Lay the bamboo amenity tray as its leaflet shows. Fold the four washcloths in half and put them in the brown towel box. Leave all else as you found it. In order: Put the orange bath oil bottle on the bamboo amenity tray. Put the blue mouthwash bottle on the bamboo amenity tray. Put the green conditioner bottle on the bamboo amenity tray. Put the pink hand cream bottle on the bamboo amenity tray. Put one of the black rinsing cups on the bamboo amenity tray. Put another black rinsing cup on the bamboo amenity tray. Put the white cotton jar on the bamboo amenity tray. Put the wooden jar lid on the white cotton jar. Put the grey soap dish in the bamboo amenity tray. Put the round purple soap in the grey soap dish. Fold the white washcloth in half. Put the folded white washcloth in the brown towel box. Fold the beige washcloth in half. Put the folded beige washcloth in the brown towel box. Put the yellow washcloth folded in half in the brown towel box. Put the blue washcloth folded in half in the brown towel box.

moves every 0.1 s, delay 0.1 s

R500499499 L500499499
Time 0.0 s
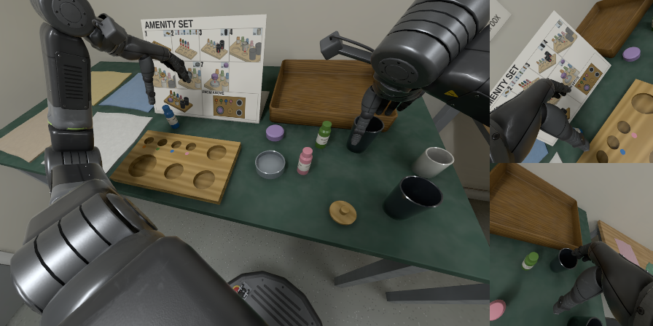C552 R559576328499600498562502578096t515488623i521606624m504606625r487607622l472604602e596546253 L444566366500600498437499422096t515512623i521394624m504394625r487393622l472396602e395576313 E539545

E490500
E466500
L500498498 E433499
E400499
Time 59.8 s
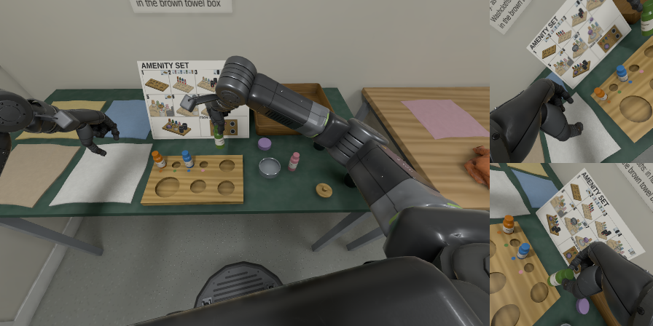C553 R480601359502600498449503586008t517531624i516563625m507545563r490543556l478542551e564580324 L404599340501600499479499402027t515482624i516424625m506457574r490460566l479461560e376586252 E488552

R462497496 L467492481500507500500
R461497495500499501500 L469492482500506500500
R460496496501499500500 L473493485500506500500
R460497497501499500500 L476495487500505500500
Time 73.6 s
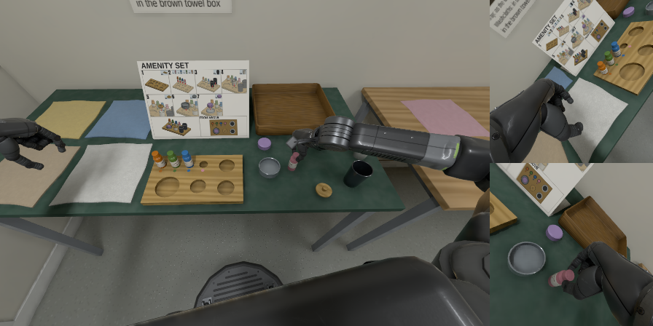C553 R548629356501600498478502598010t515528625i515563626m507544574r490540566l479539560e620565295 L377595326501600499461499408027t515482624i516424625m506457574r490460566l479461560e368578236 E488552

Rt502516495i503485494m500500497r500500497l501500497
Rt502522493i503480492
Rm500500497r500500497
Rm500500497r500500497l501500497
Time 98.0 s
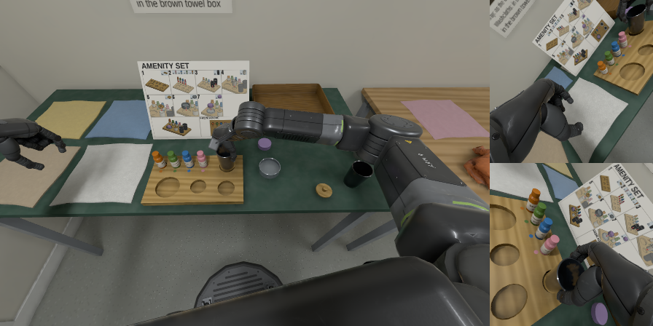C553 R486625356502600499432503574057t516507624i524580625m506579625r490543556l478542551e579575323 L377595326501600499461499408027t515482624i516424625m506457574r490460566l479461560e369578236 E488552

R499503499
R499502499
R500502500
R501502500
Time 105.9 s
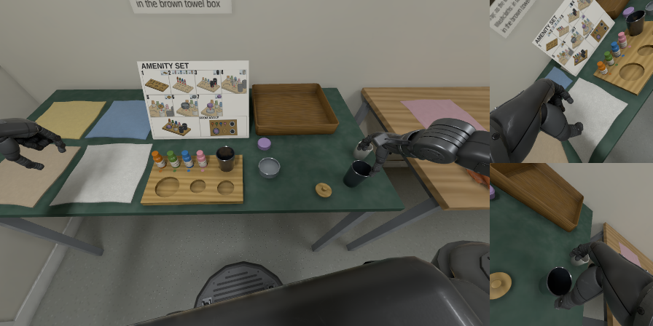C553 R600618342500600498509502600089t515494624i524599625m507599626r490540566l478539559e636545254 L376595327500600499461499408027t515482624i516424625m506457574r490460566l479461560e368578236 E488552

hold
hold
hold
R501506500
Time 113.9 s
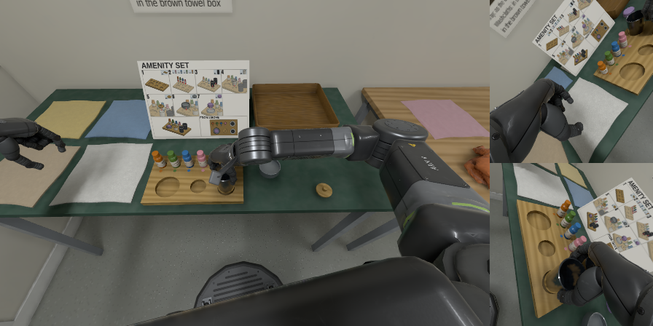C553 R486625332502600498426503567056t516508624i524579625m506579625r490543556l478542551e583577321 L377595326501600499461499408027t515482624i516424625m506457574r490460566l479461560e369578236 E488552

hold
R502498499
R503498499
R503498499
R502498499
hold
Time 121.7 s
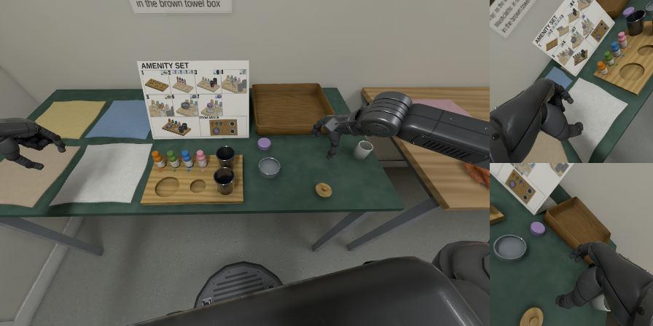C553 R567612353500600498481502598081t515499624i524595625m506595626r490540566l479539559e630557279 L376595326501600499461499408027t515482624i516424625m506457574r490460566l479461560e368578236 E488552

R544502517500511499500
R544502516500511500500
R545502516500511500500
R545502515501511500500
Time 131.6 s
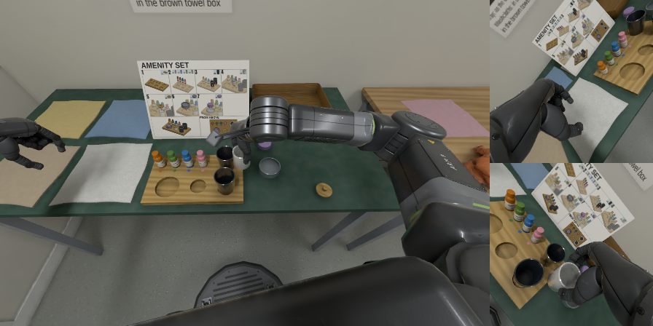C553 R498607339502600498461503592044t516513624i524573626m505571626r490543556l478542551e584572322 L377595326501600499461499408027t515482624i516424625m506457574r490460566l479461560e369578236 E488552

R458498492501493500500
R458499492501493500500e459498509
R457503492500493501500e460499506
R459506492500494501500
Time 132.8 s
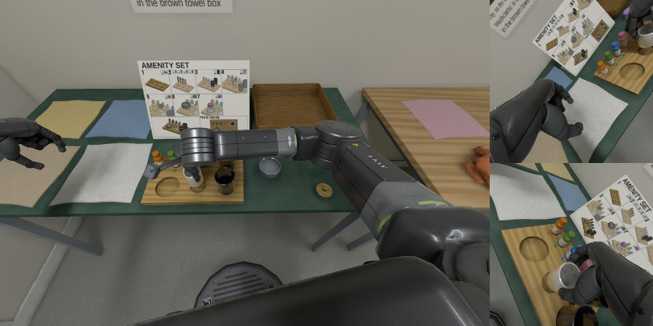C553 R462624334502600498444503583044t516513624i524573626m505571626r490543556l478542551e553582324 L377595326501600499461499408027t515482624i516424625m506457574r490460566l479461560e369578236 E488552

R500515500
R501511499
R501506500
hold
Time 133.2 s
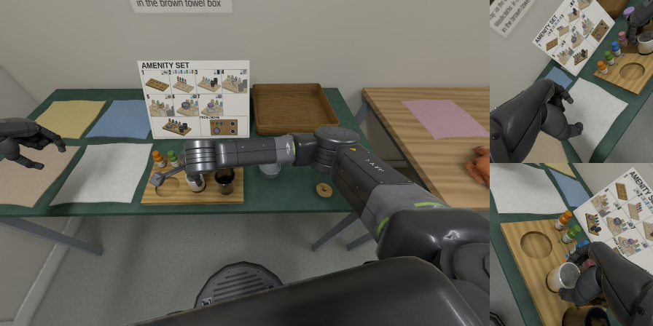C553 R462630334502600498444503583044t516513624i524573626m505571626r490543556l478542551e553584323 L377595326501600499461499408027t515482624i516424625m506457574r490460566l479461560e369578236 E488552

hold
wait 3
R502498498
hold
R502499499
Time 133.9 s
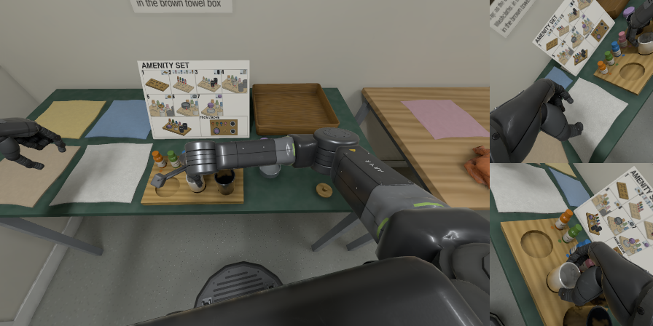C553 R462631334502600498444503583044t516513624i524573626m505571626r490543556l478542551e554585323 L377595326501600499461499408027t515482624i516424625m506457574r490460566l479461560e369578236 E488552

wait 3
Rt500524496
R502499500
R502500501
R502501501
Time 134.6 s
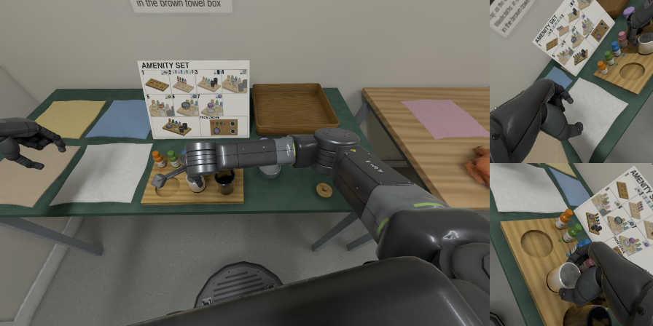C553 R462631334502600498444503583044t515513624i524573625m505572626r490543556l478542551e554585323 L377595326501600499461499408027t515482624i516424625m506457574r490460566l479461560e369578236 E488552

R501501500
R501502499
R501502499
R501503500t503525496
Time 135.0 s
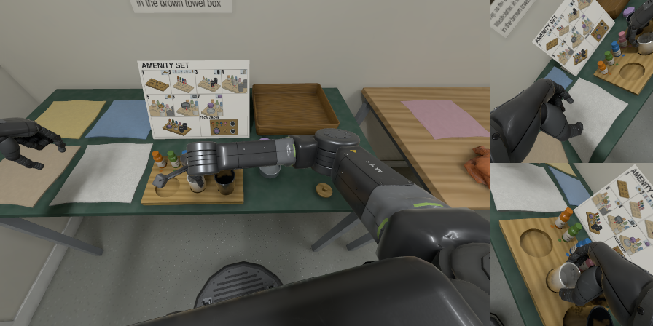C553 R462632334502600498444503583044t514513624i524573625m505572626r490543556l478542551e554585323 L377595326501600499461499408027t515482624i516424625m506457574r490460566l479461560e369578236 E488552

R501503500
R501503500
R501502499
R501502499
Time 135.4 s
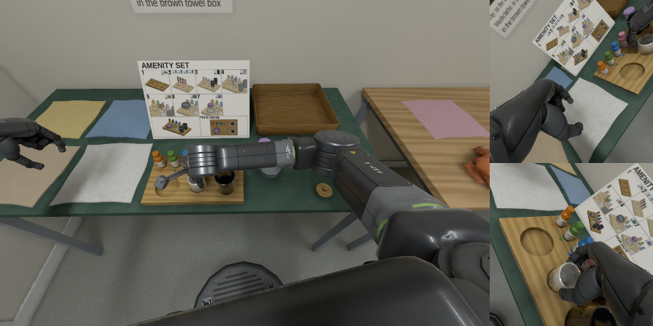C553 R462634334502600498444503583044t515513624i524573625m505571626r490543556l478542551e554586322 L377595326501600499461499408027t515482624i516424625m506457574r490460566l479461560e369578236 E488552

R501502499
R501502499
R501501499
R501501499
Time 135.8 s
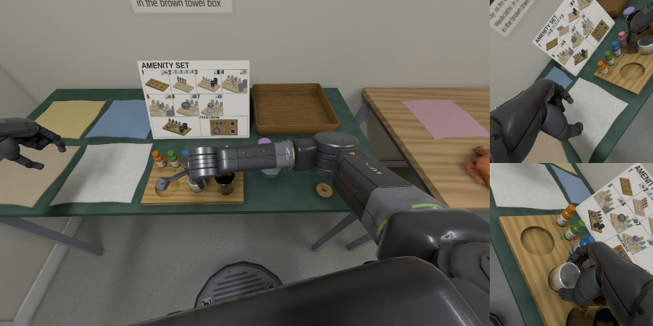C553 R462635334502600498444503583044t515513624i524573625m505571626r490543556l478542551e554587322 L377595326501600499461499408027t515482624i516424625m506457574r490460566l479461560e369578236 E488552

hold
R501500499
R501501499
R501502499
R501499499
hold
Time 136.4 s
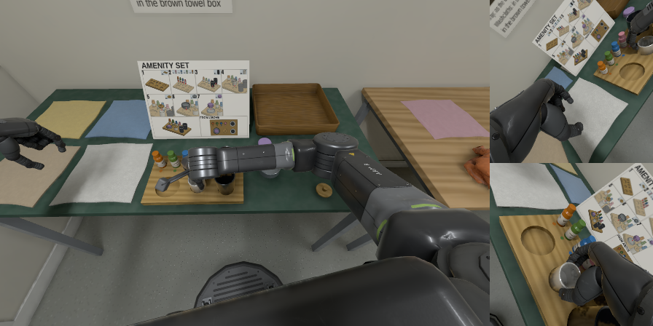C553 R462636334502600498444503583044t515513624i524573625m505571626r490543556l478542551e554587322 L377595326501600499461499408027t515482624i516424625m506457574r490460566l479461560e369578236 E488552

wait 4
Rt502518497i498491498m501493498
Rt500505500i499497500m500498500
Rt500499500i500501500m500501500
Rt500499500i501501500m499501500
Rt500499500i500502500m500502500
Rt500498500i500502500m500502500
Rt500495500i500508500m500508500r500499502l500499501
Rt500491500i500513500m500514500r500498504l500499503
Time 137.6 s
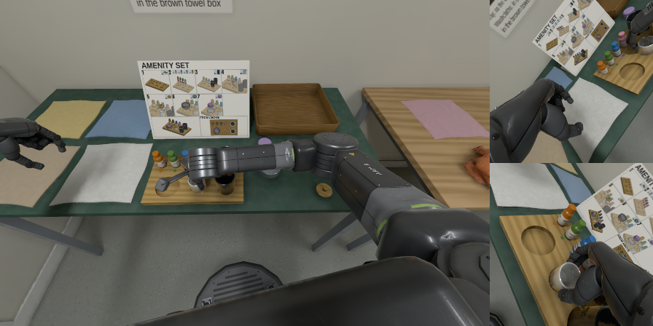C553 R462636334502600498444503583050t515510625i524576626m505574626r490543556l478542551e554587322 L377595326501600499461499408027t515482624i516424625m506457574r490460566l479461560e369578236 E488552

Rt500490500i500515500m501516500r500497505l500499504
Rt500494500r500499506l501498506
Rt500499500
Ri499501500r500500504l500500503
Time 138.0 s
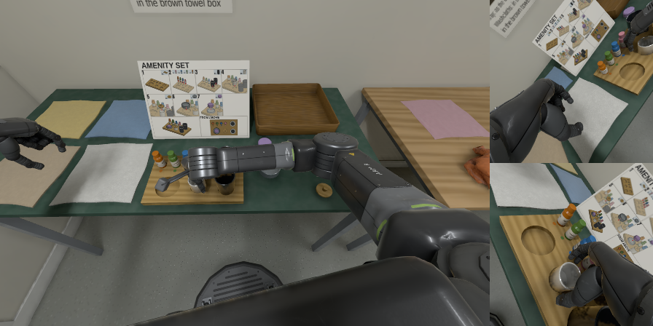C553 R462636334502600498444503583076t515500625i524591626m506591626r490541562l478540556e554587322 L377595326501600499461499408027t515482624i516424625m506457574r490460566l479461560e369578236 E488552

Rl500500502
Rr500500502
hold
Rr500500501
Rl501499501
hold
R501494499
R500485499
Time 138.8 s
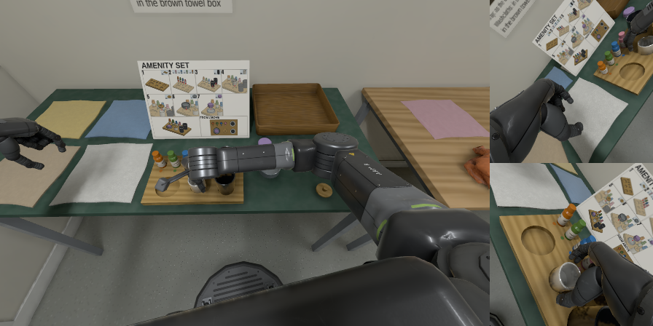C553 R462636334502600498444503583075t515501625i523592626m506591626r490540566l479539560e554587322 L377595326501600499461499408027t515482624i516424625m506457574r490460566l479461560e369578236 E488552

R500475499
R502467499
R505463499
R508460500e503479508
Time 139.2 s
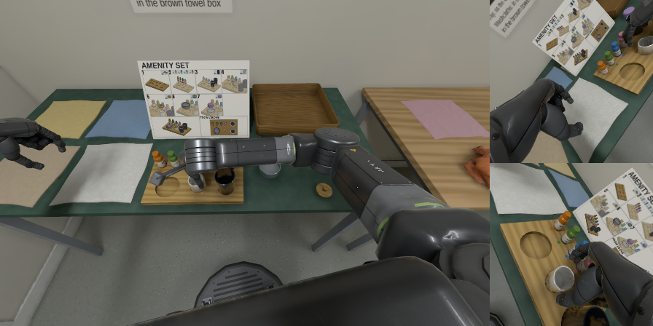C553 R462627334502600498444503583075t515502625i523592626m506591626r490540566l479539560e554584323 L377595326501600499461499408027t515482624i516424625m506457574r490460566l479461560e369578236 E488552

R519465499500501500500
R533474498500503500500
R544484498500505501500
R548488498500505501500
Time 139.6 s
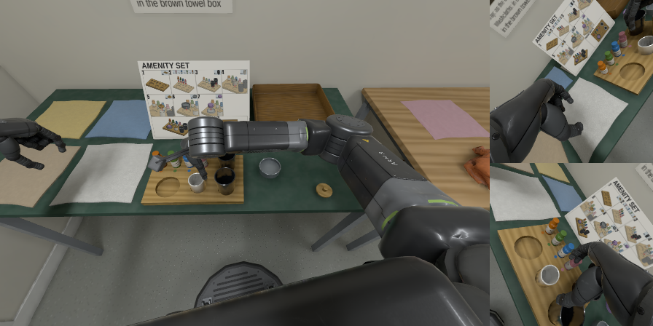C553 R469614334502600498445503584075t515502625i523592626m506591626r490540566l479539560e559577326 L377595326501600499461499408027t515482624i516424625m506457574r490460566l479461560e369578236 E488552

R548492498500505500500
R548495497500506500500e542495492
R547498496500507500500e541495490
R547500496499508500500e541496487
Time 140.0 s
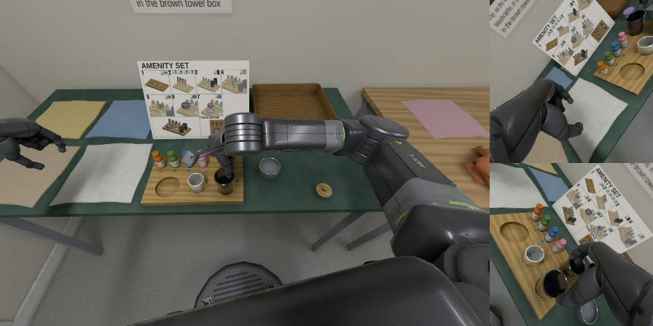C553 R487611333501600499452501588075t515502625i523592626m506591626r490540566l479539560e576576323 L377595326501600499461499408027t515482624i516424625m506457574r490460566l479461560e369578236 E488552

R548502497499508499500e541498483
R549503497500509499500e542497480
R549503497500510500500e541495477
R548503497500510500500e541494475
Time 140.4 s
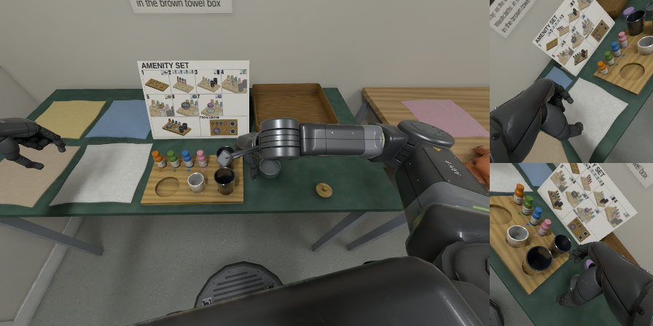C553 R506611332501600498462502592075t515502625i523592626m506591626r490540566l479539560e593575317 L377595326501600499461499408027t515482624i516424625m506457574r490460566l479461560e369578236 E488552

R547503497500510500500e539492473
R547505497500511499500
R548506498500511500500
R548506500499510500500
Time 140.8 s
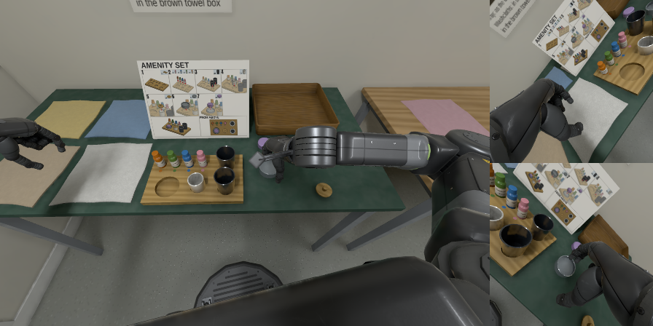C553 R525613330500600498476502597075t515502625i523592626m506591626r490540566l479539560e609572305 L377595326501600499461499408027t515482624i516424625m506457574r490460566l479461560e368578236 E488552

R548506500499510500500
R547506499500509500500
R546508499500508500500
R544511501500507500500
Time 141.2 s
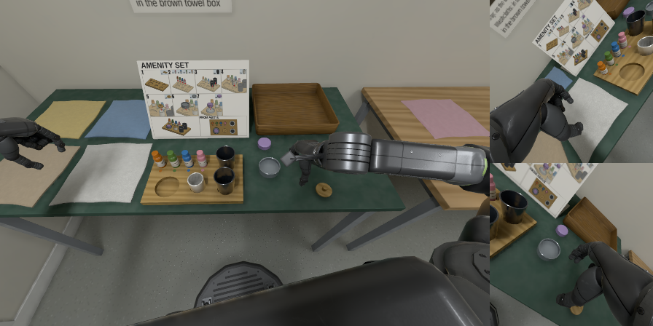C553 R544616330500600498490502599075t515502625i523592626m506591626r490540566l479539560e624566289 L377595326501600499461499408027t515482624i516424625m506457574r490460566l479461560e368578236 E488552

R540516503500506499500
R535519503500505499500
R529520502500504500500
R524520501500504500500
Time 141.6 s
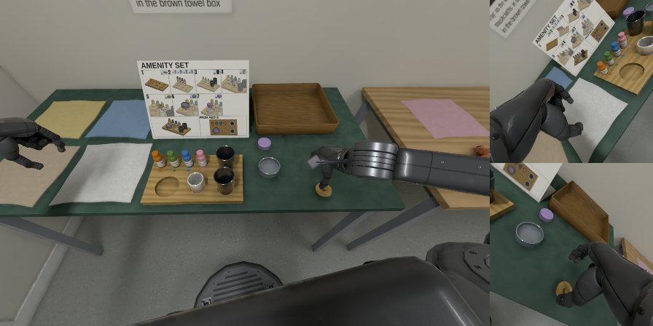C553 R560622331500600498498502600075t515502625i523592626m506591626r490540566l479539560e631558276 L376594326501600499461499408027t515482624i516424625m506457574r490460566l479461560e368578236 E488552

R520519499500503500500
R517516499500502500500
R514513500500501500500
R511510501500501500500
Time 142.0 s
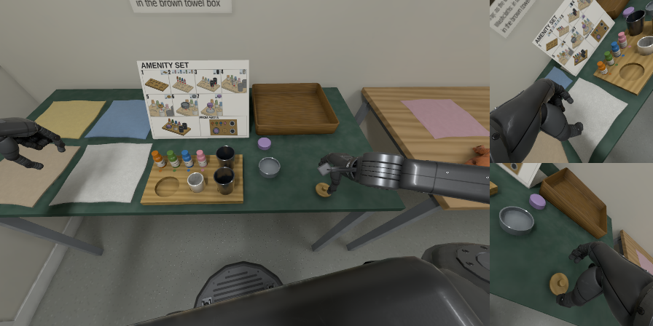C553 R569630330500600498503502600075t515502625i523592626m506591626r490540566l479539560e633555270 L376595326501600499461499408027t515482624i516424625m506457574r490460566l479461560e368578236 E488552

R507507500500501500500
R503503500
hold
hold
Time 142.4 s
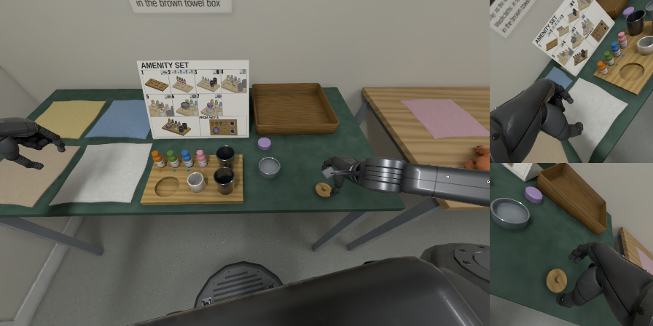C553 R572633330500600498504502600075t515502625i523592626m506591626r490540566l479539560e634554269 L376594326500600499461499408027t515482624i516424625m506457574r490460566l479461560e368578236 E488552

hold
hold
hold
R499500502
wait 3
R500504500t500502500i500498500m500497500
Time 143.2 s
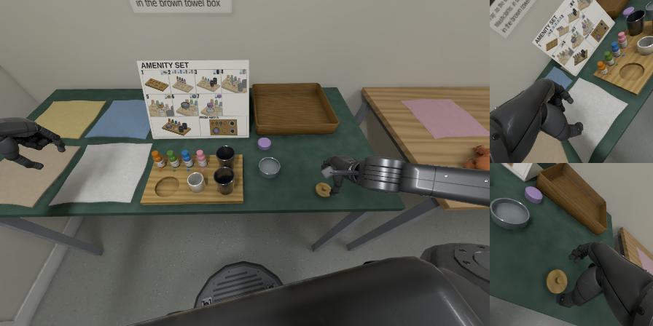C553 R572633331500600498504502600075t515502625i523592626m506591626r490540566l479539560e633554269 L376594326500600499461499408027t515482624i516424625m506457574r490460566l479461560e368578236 E488552

R501508500t500508500i500493500m500491500
R501512500t500511500i500490500m500488500
R500513500t500511500i500490500m500488500
R499513500t500510500i500489500m500494500
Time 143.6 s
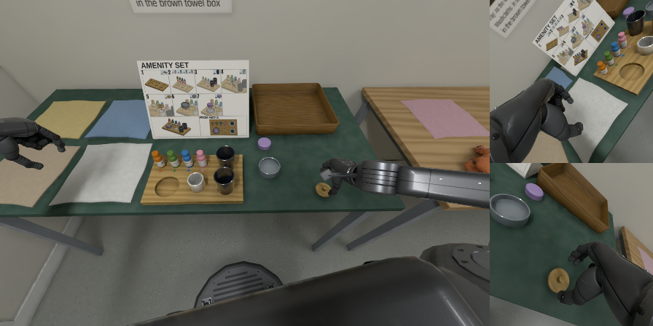C553 R572637331500600498504502600058t515510625i523584626m506582626r490540566l479539560e633555270 L376594326500600499461499408027t515482624i516424625m506457574r490460566l479461560e368578236 E488552

R499512500t500503500i500496500m500495500
R500510500t500502500i500496500
R501508499t500499500
R501506499t500505499i500495499m500497498r500500499l500500499
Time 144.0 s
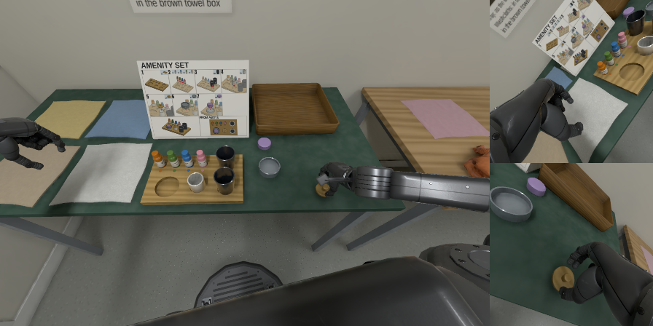C553 R572641331500600498504502600046t515515625i523577626m506576626r490540566l479539560e633558272 L376595326500600499461499408027t515482624i516424625m506457574r490460566l479461560e368578236 E488552

R501505499t500502500i500499500m500500499r500499500l500501500
Rt500504499i500498499m500498499r500499500
Rt500501500i500501500m500501501r500500501
hold
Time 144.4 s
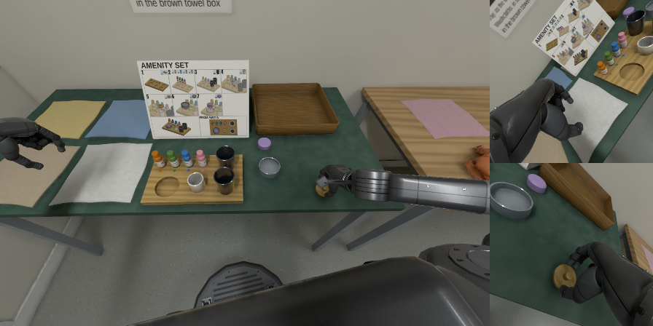C553 R572643330500600498504502600039t515519624i523574625m506574625r490540566l479540560e632559272 L376594326500600499461499408027t515482624i516424625m506457574r490460566l479461560e368578236 E488552

Rt500499500l500499500
hold
Rt500504500i500496500m500494500
R500499500
R500498500i500496500m500499499
Rt500499500i500496500m500500499
Ri500496500
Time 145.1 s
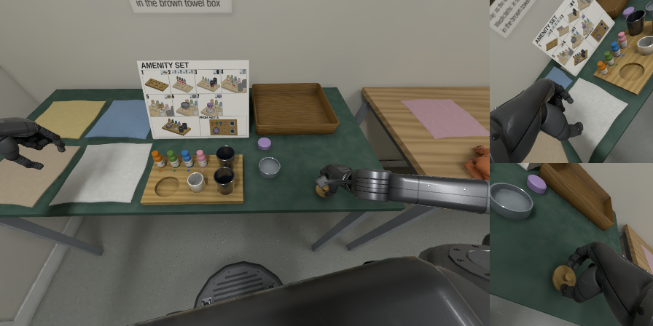C553 R572643330500600498504502600034t515522624i523571625m506571626r490540566l479539560e632558272 L376595326500600499461499408027t515482624i516424625m506457574r490460566l479461560e368578236 E488552

Ri500496500
Ri500496500
Ri500496500
Ri500496500
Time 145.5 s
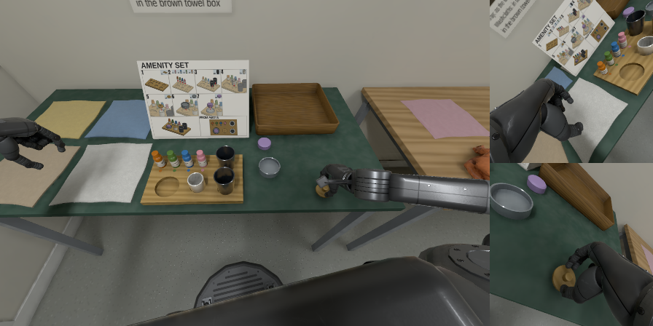C553 R572643330500600498504502600035t515519624i523566625m506572625r490540566l479539560e632558272 L376594326500600499461499408027t515482624i516424625m506457574r490460566l479461560e368578236 E488552

Ri500496500
Ri500496500
Ri500495500
Ri500495500
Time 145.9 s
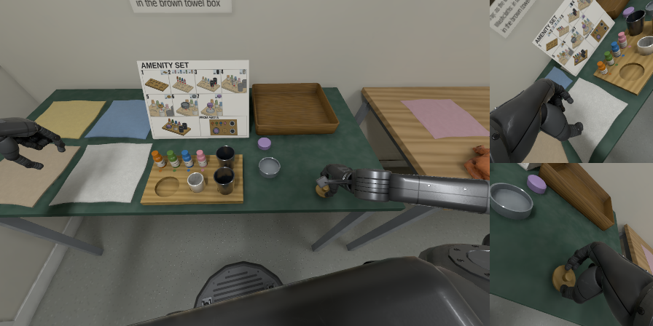C553 R572643330500600498504502600033t515519624i523561625m506572625r490540566l479539560e632558272 L376594326500600499461499408027t515482624i516424625m506457574r490460566l479461560e368578236 E488552

Ri500495500
Ri500495500
Ri500495500
Rt500502500
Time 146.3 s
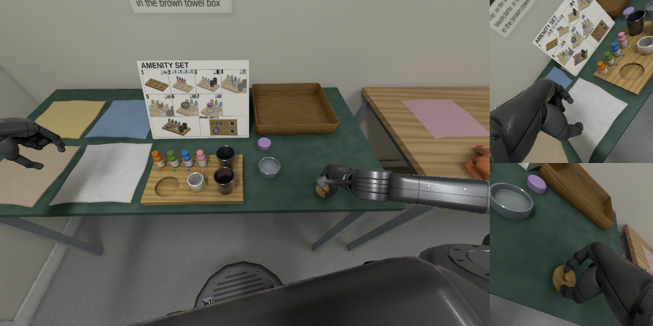C553 R572643330500600498504502600030t515519624i524555626m506572625r490540566l479539560e632558272 L376594326500600499461499408027t515482624i516424625m506457574r490460566l479461560e368578236 E488552

Rt501508499i500498499m500497499r500500499l500500499
Rt500502500i500500499m500499500
Rt500506500i500498500m500496500l500501500
Rt500504501m500496501
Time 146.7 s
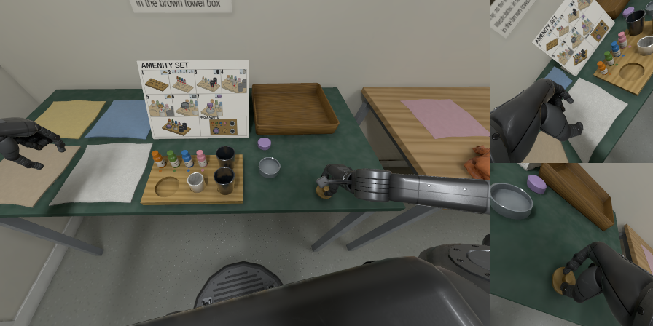C553 R572643330500600498504502600023t515523624i524552625m506571625r490540566l478539559e632558272 L376594326500600499461499408027t515482624i516424625m506457574r490460566l479461560e368578236 E488552

Rt500505500
Rt500501500i500499500m500495500
Rm500495500
Rt500499500m500495500
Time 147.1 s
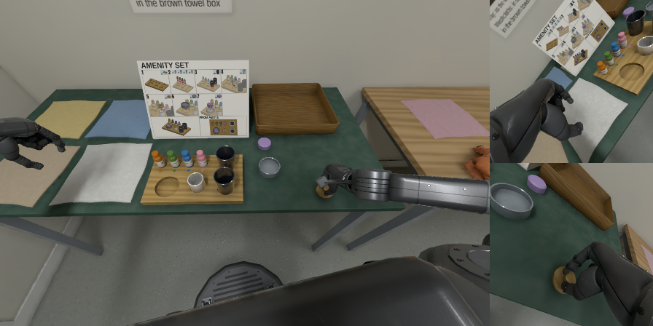C553 R572643330500600498504502600018t515526625i524551626m506567625r490540566l478540560e632558272 L376594326500600499461499408027t515482624i516424625m506457574r490460566l479461560e368578236 E488552

Rm500495500
Rm500495500
Rm500495500
Rm500495500
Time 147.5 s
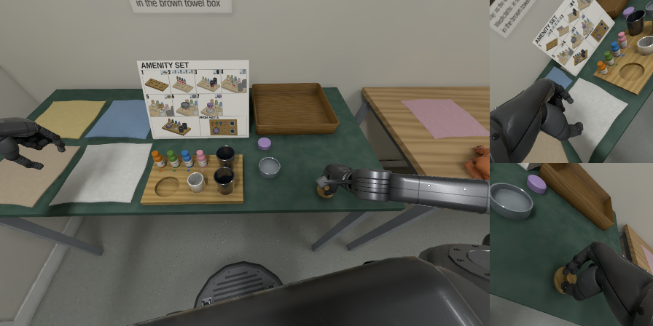C553 R572643330500600498504502600015t515525625i524551626m506560625r490540566l478540560e632558272 L376594326500600499461499408027t515482624i516424625m506457574r490460566l479461560e368578236 E488552

Rm500494500
Rm500494500
Rt500504499i500499499m500499499
Rt500510498i499496498m500498498l501500499
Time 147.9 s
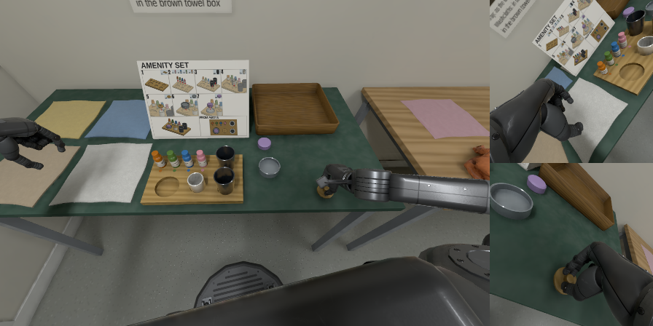C553 R572643330500600498504502600012t515525625i524551626m506554626r490540566l478540560e632558272 L376594326500600499461499408027t515482624i516424625m506457574r490460566l479461560e368578236 E488552

Rt501516497i498494498m499496497r500500497l501500497
Ri498494498m499494497
Rt501510498i499495498r500500497
Rr500500497l500500498
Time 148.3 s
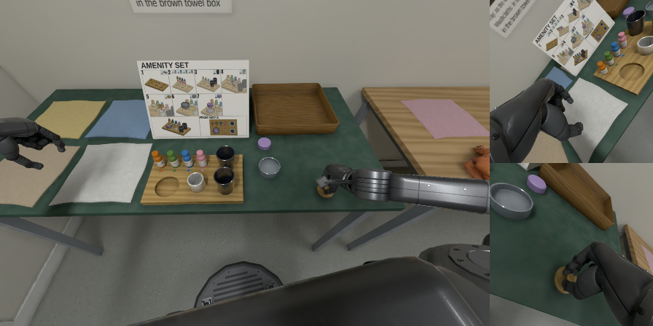C553 R572643330500600498504502600008t515529624i523549625m506555625r490540563l479540557e632558272 L376594326500600499461499408027t515482624i516424625m506457574r490460566l479461560e368578236 E488552

Rt500509498l500500498
Ri499497499r500500497l500500498
Rr500500497l501501498
hold
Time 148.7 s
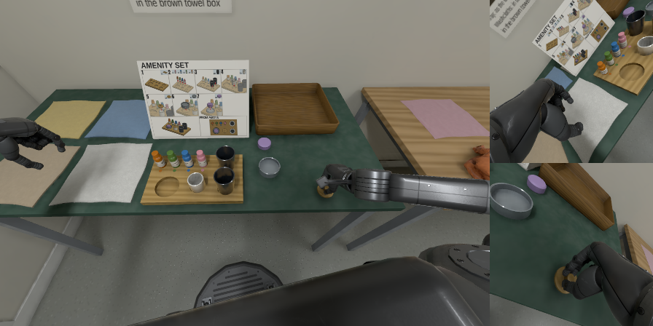C553 R572643330500600498504502600007t515529624i524548625m506555625r490540560l479540555e632558272 L376594326500600499461499408027t515482624i516424625m506457574r490460566l479461560e368578236 E488552

Rr500501498l500501498
hold
R500498500
R500496499r499501499l500501498
R501493500
R501491501
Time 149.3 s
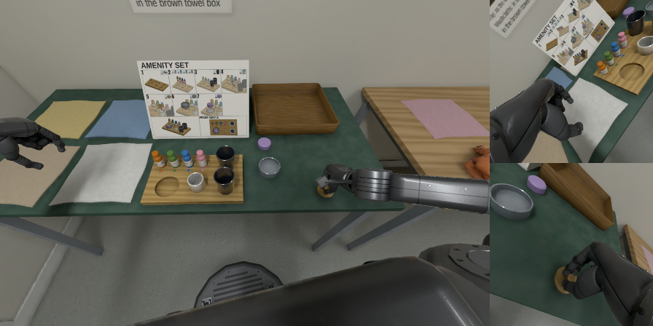C553 R572642330500600498504502600007t515529624i524548625m506555625r490541558l479541552e633558272 L376594326500600499461499408027t515482624i516424625m506457574r490460566l479461560e368578236 E488552

R501490501r500501499
R500489499
R499488499
R499488500
